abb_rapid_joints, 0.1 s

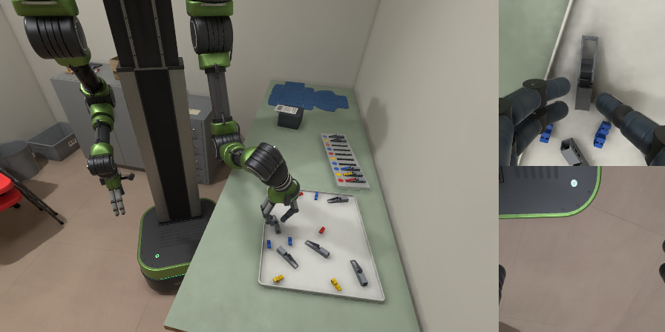R joints -4 -46 121 0 -105 -2, 117 -215 652, 15 3 -99, 98 9 15, 126, tips 0 -75 146, 12 74 147, -12 74 147. L joints 7 15 106 -38 -108 -119, 528 338 868, -1 -5 -100, 9 99 -5, 21, tips 0 20 146, 12 -18 146, -12 -18 147. Torso joints 557. Base. Camera 1002 104 1476, -76 22 -62, 25 97 3
T_ROB_R: MoveAbsJ [-3.7,-46.5,120.6,0.2,-105.5,-1.9], vmax, fine, tool0;
T_ROB_R: g_MoveTo 126.1;
T_ROB_R: Set_thumb [0.0,-75.0,145.5];
T_ROB_R: Set_index [11.5,73.8,146.7];
T_ROB_R: Set_middle [-11.5,73.8,146.7];
T_ROB_L: MoveAbsJ [7.5,15.3,106.3,-38.3,-108.1,-119.3], vmax, fine, tool0;
T_ROB_L: g_MoveTo 20.8;
T_ROB_L: Set_thumb [0.0,19.8,145.7];
T_ROB_L: Set_index [11.5,-17.9,146.4];
T_ROB_L: Set_middle [-11.5,-18.4,146.9];
Set_torso [557.1];
Set_base [0.0,0.0,0.0];

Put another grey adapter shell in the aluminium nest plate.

T_ROB_R: Set_thumb [0.0,-74.8,145.6];
T_ROB_R: Set_index [11.5,73.6,146.8];
T_ROB_R: Set_middle [-11.5,73.6,146.8];
T_ROB_L: MoveAbsJ [7.7,14.6,105.6,-37.6,-106.8,-118.3], vmax, fine, tool0;
T_ROB_L: g_MoveTo 20.6;
T_ROB_L: Set_thumb [0.0,19.8,145.9];
T_ROB_L: Set_index [11.5,-17.4,146.5];
T_ROB_L: Set_middle [-11.5,-17.8,146.4];
